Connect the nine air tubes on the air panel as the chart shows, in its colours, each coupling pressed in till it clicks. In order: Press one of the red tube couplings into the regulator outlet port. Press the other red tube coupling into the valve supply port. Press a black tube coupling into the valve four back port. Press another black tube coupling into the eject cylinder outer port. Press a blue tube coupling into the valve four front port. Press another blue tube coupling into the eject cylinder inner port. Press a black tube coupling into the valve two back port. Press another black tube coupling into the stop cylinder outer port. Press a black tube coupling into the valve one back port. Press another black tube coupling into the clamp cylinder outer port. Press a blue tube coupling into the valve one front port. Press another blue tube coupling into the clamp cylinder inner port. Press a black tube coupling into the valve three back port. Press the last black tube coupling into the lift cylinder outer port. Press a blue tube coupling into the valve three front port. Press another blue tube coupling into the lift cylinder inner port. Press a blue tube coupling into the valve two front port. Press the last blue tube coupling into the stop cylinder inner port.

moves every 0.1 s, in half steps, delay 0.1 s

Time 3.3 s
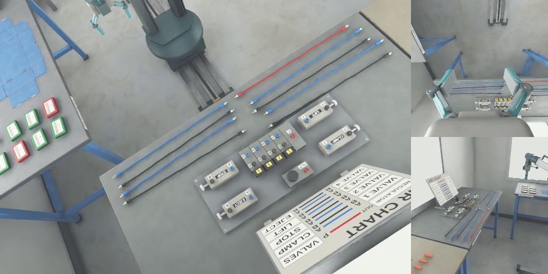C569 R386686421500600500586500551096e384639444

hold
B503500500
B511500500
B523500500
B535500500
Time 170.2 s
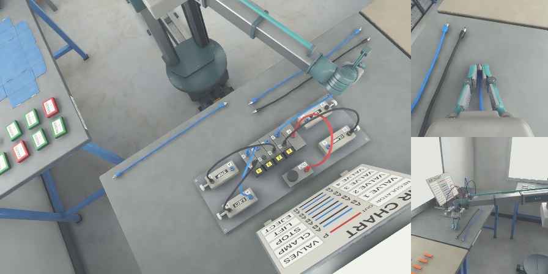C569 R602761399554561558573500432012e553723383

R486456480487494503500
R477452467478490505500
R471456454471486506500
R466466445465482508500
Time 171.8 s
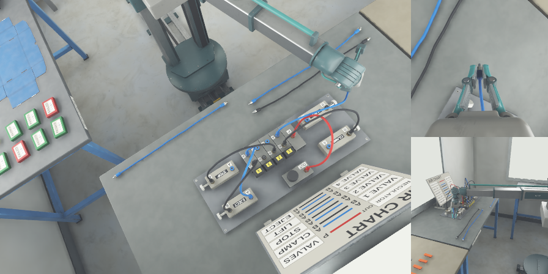C569 R589749378534588534588483456012e552699376

R476492460475488505500
R464488439462482508500
R456486427457478511500
R453484422452476512500
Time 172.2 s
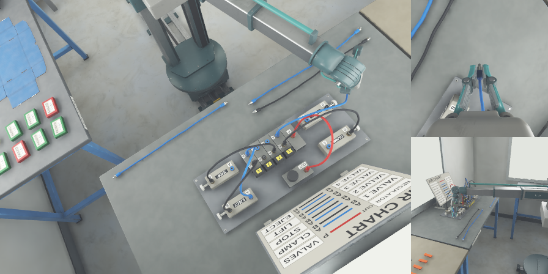C569 R586748372530592525591480463012e551697376

R453480419452476512500
R451480421452476512500
R454480421452476512500
R454480421452476514500
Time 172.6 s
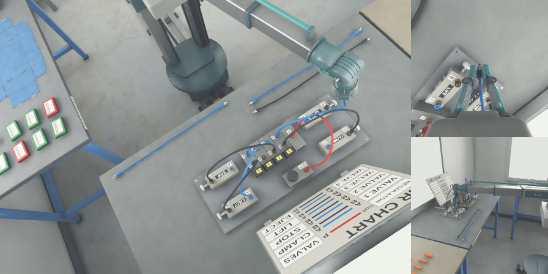C569 R578745360523597504596478481012e548691375

R454478421452476514500
R455476422452476514500
R454476424452474512500
R455476425452474512500
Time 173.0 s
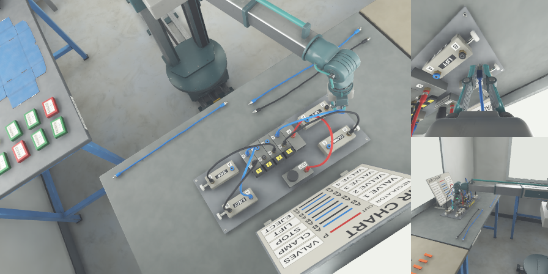C569 R572742348517597482598482499012e545689376

R455476422452474512500
R458480420452476514500
R460488416453476513500
R467502415458480512500
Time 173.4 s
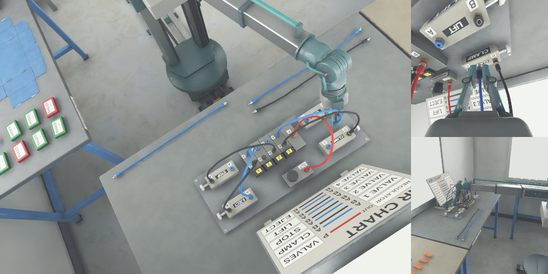C569 R565739336515591461598491516012e540688377

R474514417464482510500
R487522432474488506500
R496524451
R500518472
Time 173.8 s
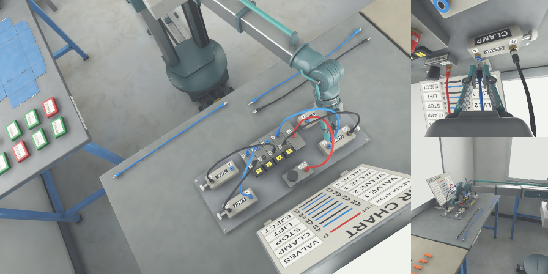C569 R561741324515583446597499526012e536693374

hold
hold
hold
hold
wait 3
